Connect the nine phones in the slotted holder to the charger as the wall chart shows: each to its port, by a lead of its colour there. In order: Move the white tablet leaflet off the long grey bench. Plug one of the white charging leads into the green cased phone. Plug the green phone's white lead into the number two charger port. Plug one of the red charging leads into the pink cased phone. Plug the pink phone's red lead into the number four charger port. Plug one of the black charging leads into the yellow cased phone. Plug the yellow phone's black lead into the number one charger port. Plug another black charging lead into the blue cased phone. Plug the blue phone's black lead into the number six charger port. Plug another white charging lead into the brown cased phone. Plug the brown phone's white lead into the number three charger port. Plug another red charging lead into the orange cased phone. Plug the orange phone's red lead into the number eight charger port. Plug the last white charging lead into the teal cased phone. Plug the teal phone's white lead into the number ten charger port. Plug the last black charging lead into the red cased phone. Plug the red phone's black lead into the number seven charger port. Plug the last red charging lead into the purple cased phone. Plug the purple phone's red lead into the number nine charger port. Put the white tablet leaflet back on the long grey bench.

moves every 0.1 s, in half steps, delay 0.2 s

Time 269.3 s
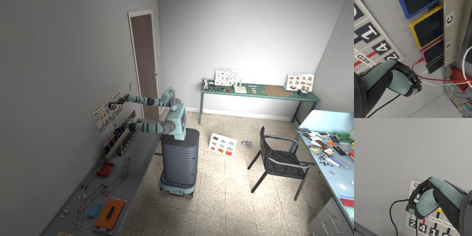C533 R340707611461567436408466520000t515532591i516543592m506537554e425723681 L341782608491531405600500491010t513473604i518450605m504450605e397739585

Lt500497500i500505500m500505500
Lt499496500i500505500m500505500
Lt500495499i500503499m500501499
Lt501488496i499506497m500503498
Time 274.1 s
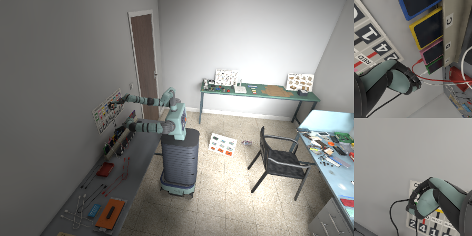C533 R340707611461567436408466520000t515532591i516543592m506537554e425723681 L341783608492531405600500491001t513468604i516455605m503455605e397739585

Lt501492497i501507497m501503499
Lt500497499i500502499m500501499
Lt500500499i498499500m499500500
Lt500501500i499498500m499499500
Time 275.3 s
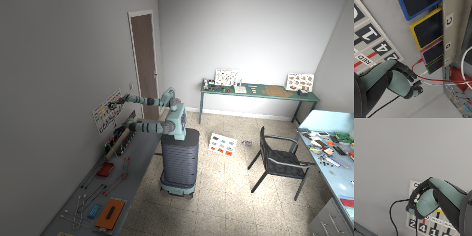C533 R340707611461567436408466520000t515532591i516543592m506537554e425723681 L341783608491531405600500491026t512480604i516441605m503442605e397739585

hold
hold
hold
hold
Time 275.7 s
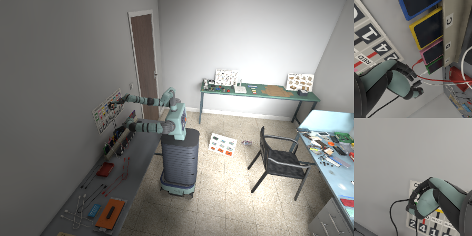C533 R340707611461567436408466520000t515532591i516543592m506537554e425723681 L341783608491531405600500491028t512481604i517440605m504441605e397739585

hold
hold
L504494498t500497500i500504500m500503500
L504494495i500503500m500501500
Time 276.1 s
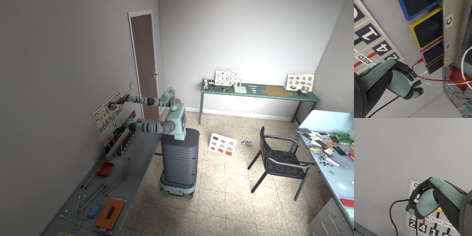C533 R340707611461567436408466520000t515532591i516543592m506537554e425723681 L341783608492531405600500491028t512481604i517440605m504441605e397739585

L504496495t500500501i500501500m500501500
Lt500497501i500505500m500504500
hold
Lt500495500i500505500m500504500
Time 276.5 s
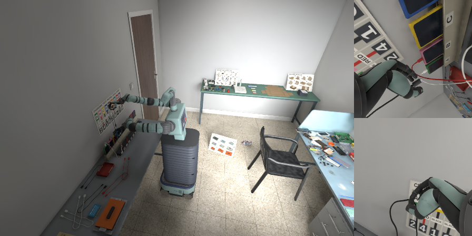C533 R340707611461567436408466520000t515532591i516543592m506537554e425723681 L341782607491531405600500491023t513479605i517444605m504443605e397739584

Lt500494500i500505500m500504500
Lt500495500i500505500m500504500
Lt500495500i500505500m500504500
Lt500495500i500506500m500504500
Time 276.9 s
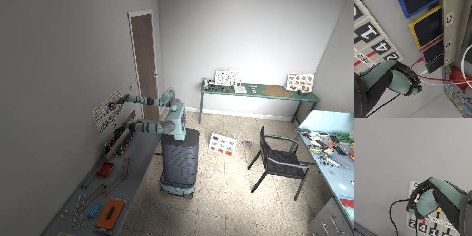C533 R340707611461567436408466520000t515532591i516543592m506537554e425723681 L341782607492531405600500491011t513473605i517450606m504448605e397739584

Lt500495500i500506500m500504500
Lt500499499i500503499m500505500
Li500501499m500505500
Lt501491497i500507497m500501499
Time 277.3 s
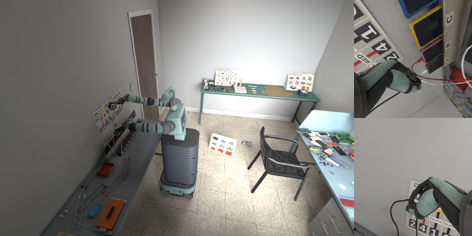C533 R340707611461567436408466520000t515532591i516543592m506537554e425723681 L341782607492531405600500491004t513470605i518454607m504453605e397739584

Lt502482494i500508496m500501498
Lt503475491i499511495m500503498
Lm500504498
R506504499500500497500 L498496509500502503500m500505497
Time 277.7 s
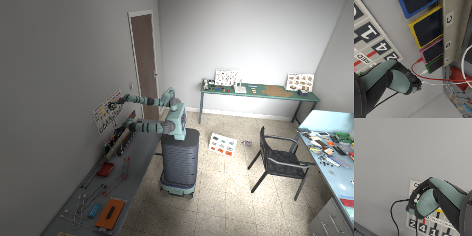C533 R340707611461567436408466520000t515532591i516543592m506537554e425723681 L341782607492531405600500491002t511470605i518458605m504453605e397739584

R508520493498500493500 L488496521501506506500t504478492i499512495m500506497
R508542486497500488500 L475498539501510506500t504480492i499514494
R512564479496500479500 L460500557503514510500
R514574476496500476500e500526487 L453502565503518512500
